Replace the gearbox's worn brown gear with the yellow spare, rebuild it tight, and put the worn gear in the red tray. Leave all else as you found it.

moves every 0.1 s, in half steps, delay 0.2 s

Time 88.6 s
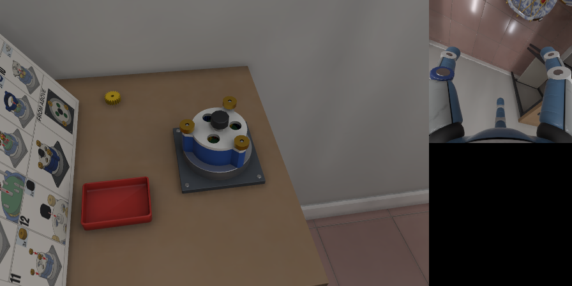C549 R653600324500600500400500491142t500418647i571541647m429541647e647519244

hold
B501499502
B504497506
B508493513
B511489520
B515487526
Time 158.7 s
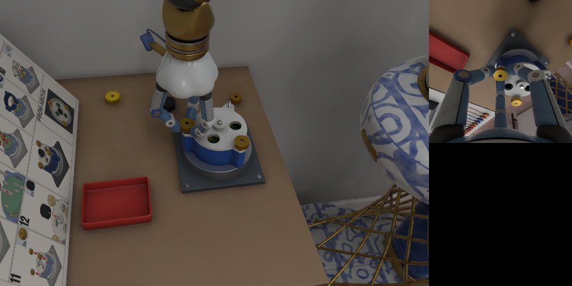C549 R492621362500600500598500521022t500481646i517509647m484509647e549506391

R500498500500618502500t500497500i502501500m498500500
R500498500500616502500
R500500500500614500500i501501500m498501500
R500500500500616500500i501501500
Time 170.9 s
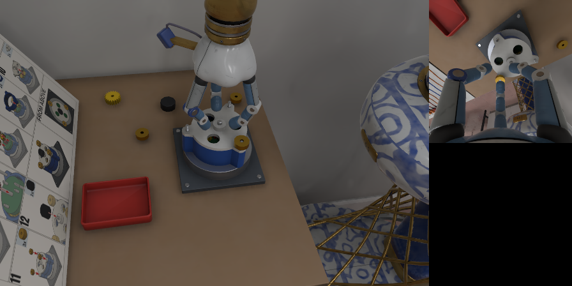C549 R507612357499600499586501552036t500474647i522513647m478513647e564495340

R519538491502560498500
R506532497502532498500
R502520500t500503500i497498500m503499500
R500510500t500505500i495497500m505497500
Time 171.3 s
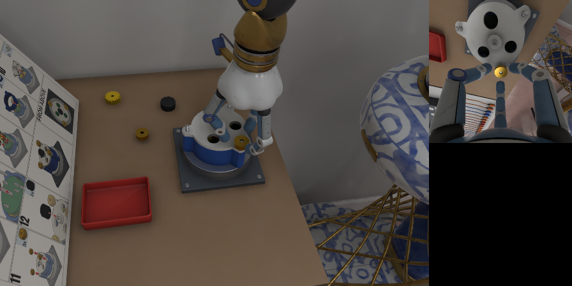C549 R515619354499600500600501496036t500474647i522513647m478513647e568497332

R500504500t500505500i495497500
Rt500505500i495497500m505497500
Rt500505500i495497500m505497500
Rt500505500i499499499m505497500
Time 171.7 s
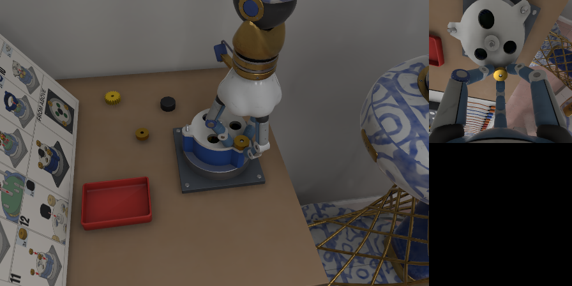C549 R515621354500600500600500495026t500479647i518510647m482510647e566499331

Rt500502499i495497498m504498498
Rt500507496i488493494m510494494
Rt500510495i485491492m513492492
Rm512493493
Ri487493493
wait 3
R498496500
hold
hold
R500498498500450502500t500511495i484491492m515491492
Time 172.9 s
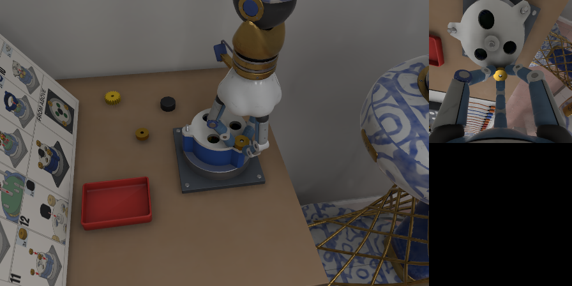C549 R515621354500600500600500495020t500482646i516509647m485509646e566499331

R500498498500402502500t500512494i483490490m517490490
R500496500500386500500i482489490m518490490
R500496500500384500500t500512494
R500498500500386500500
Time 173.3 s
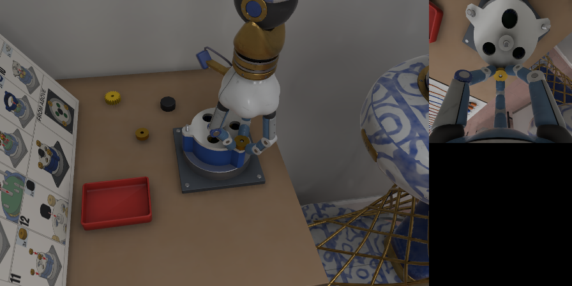C549 R515622354500600500591500542019t500483646i515509647m484509646e566497334

R500498500500384500500
R500496500500386500500
R500496500500386500500
R500498500498384500500
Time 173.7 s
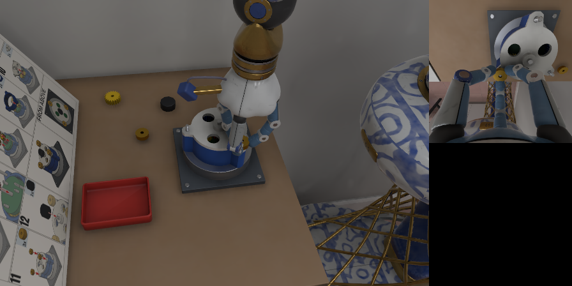C549 R515621354500600500524500597019t500483646i515509646m484508646e564494343

R500498500500384500500
R500498500500386500500
R500498500500386500500
R500498502500386500500
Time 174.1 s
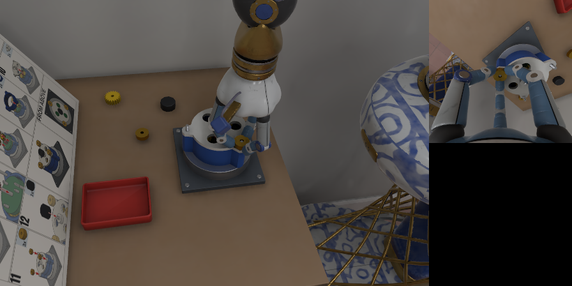C549 R515621353500600500439500579019t500482646i515508646m484508646e563492351

R500498502500384498500
R500498502500386498500
R500498502500388500500i484491490m519492489
R498498502500386500500
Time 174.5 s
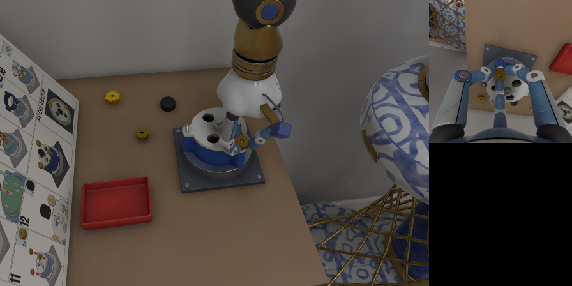C549 R515621353500600500400500503019t500482646i515508646m484508646e562491358

R498498502500384500500
R498498500500384500500
R498498500502384500500i482492490m517491490
R498498500502386500500
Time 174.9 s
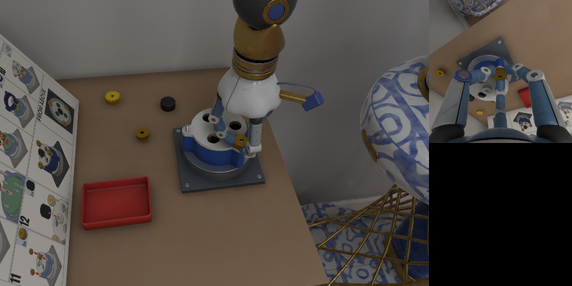C549 R515621353500600500427500432019t500482646i516508646m485509646e561491365

R498498500500386500500
R498498500500386498500
R498500500500384498500
R498500500500384500500
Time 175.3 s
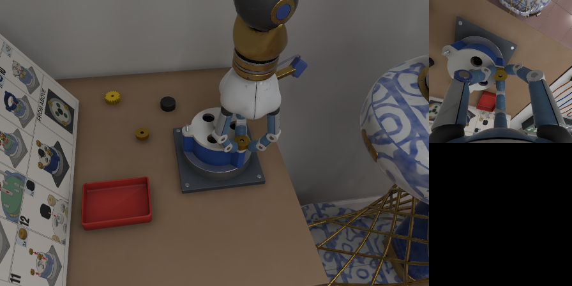C549 R515621353500600500518500402019t500482646i516508646m485509646e560492371

R500498500500386500500
R500500500500386500500
R500500500500384500500
R500500500500384498500
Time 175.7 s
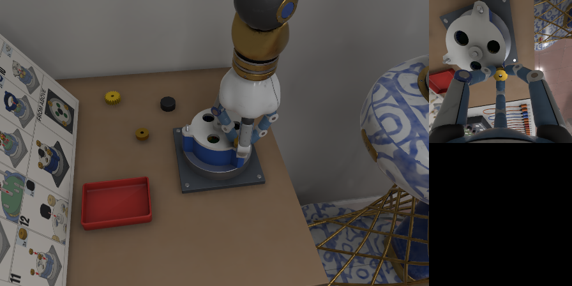C549 R515621353500600500588500452019t500483646i515508646m485509646e559494379

R500500500500392498500t500509496i486494493m513492493
R500500500500430500500t500503499i495498498m505497498
R500500500500478500500t500499500i501500500m500501500
R502500500500540500500t500499500i502500500m500501500
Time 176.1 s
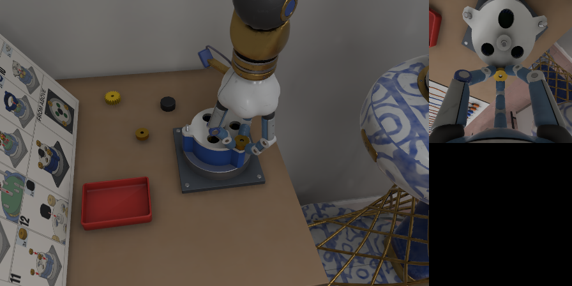C549 R515621353500600500595500531019t500483646i515509646m484509646e557497388

R500500500500592502500t500498500i502500500m499501500
R500500498500612502500t500498500i502501500m498501500
R500498500500616500500t500497500i502502500
R500498500498616500500
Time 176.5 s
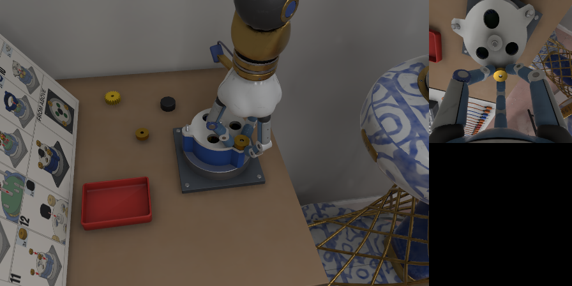C549 R515621353500600500600500502024t500481646i518509647m483511647e558496385

R500498500500618502500t500499500i502501500m499501500
R500500500500618500500t500499500i501501500m499500500
R500500500500616500500m499500500
R498498500500614500500m499500500
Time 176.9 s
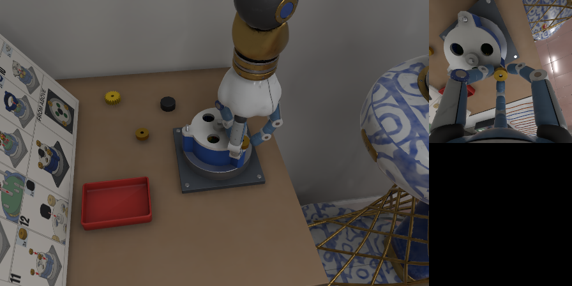C549 R515621353500600500555500416028t500478646i520511647m481511647e559493377

R500498500500616500500
R500498500500616500500
R500500500500616500500
R500500500500616500500
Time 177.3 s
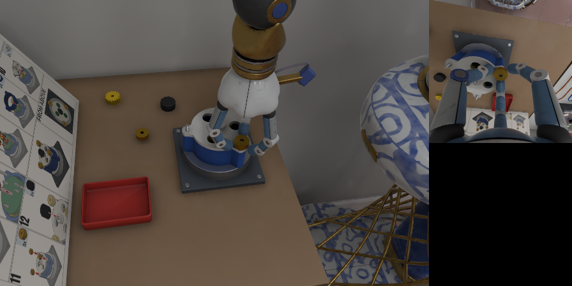C549 R515621353500600500469500405030t500477646i520512647m480511647e560492370

R500500500500616500500
R500498500500616502500
R500498500500614502500
R500500500500616500500
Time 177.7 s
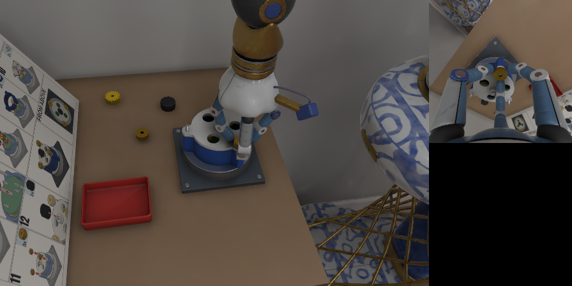C549 R515621353501600500411501455030t500477646i520512647m480511647e561491363

R500500500500616500500
R500500500500616500500e506504462
R500500500498616500500
R500500500500616500500
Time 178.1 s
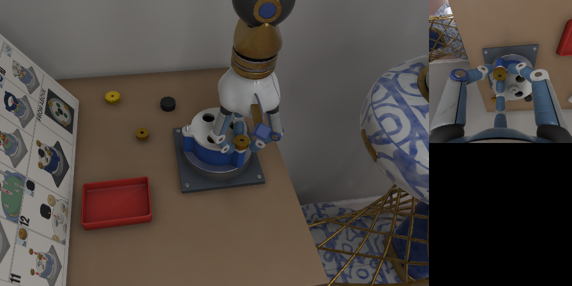C549 R515621353500600500414500551030t500477646i520512647m480511647e563491356

R502500500500614500500
R500500500500614500500
R500500502500614500500
R500500500500616500500
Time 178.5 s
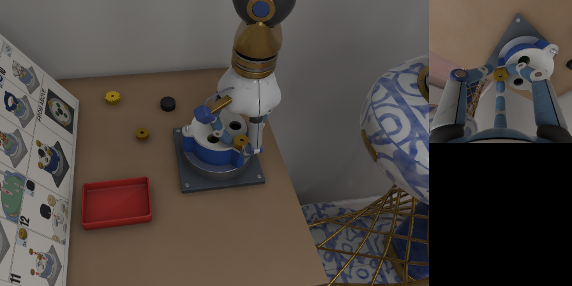C549 R515621353500600499487501599030t500477646i520512647m480511647e564493348

R502498500500616500500
R502498500500614500500
R500500500500614500500t500502500i497498500m503498500
R500500500500616498500t500504500i495497500m505497500
